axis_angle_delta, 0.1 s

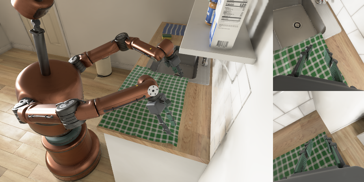R 879 -66 994, 53 -11 -84, -23 -97 -2, 49. L 847 398 1004, 35 35 -87, 76 -65 4, 50. Camera 895 -621 1721, -25 70 -67, 95 33 -1

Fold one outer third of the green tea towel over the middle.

right position: -0.6 -1.7 0.5; rotation: 0.05 -0.08 1.00 24.2
left position: -5.3 -7.3 1.3; rotation: -0.72 0.33 0.61 9.1
